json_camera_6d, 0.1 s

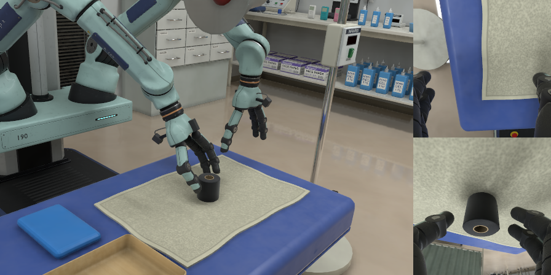R -9 104 1133, 43 89 16, 34 -32 88, 88, tips 0 -56 176, 15 54 178, -15 54 178. L 116 5 1343, -7 93 36, -66 23 -71, 152, tips 0 92 177, 15 -91 178, -15 -91 178. Camera 569, 7 -93 -36
{"right": {"position": [-0.009, 0.104, 1.133], "rotation": [-0.838, 0.324, 0.440, 0.341, -0.318, 0.885], "gripper": 0.088, "thumb": [0.000, -0.056, 0.176], "index": [0.015, 0.054, 0.178], "middle": [-0.015, 0.054, 0.178]}, "left": {"position": [0.116, 0.005, 1.343], "rotation": [0.744, 0.287, -0.604, -0.665, 0.228, -0.711], "gripper": 0.152, "thumb": [0.000, 0.092, 0.177], "index": [0.015, -0.091, 0.178], "middle": [-0.015, -0.091, 0.178]}}

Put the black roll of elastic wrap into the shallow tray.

{"right": {"position": [0.001, 0.130, 1.140], "rotation": [-0.836, 0.328, 0.441, 0.342, -0.318, 0.884], "gripper": 0.088, "thumb": [0.000, -0.056, 0.176], "index": [0.015, 0.055, 0.178], "middle": [-0.015, 0.055, 0.178]}, "left": {"position": [0.116, 0.005, 1.343], "rotation": [0.744, 0.287, -0.604, -0.665, 0.228, -0.711], "gripper": 0.152, "thumb": [0.000, 0.092, 0.177], "index": [0.015, -0.091, 0.178], "middle": [-0.015, -0.091, 0.178]}}
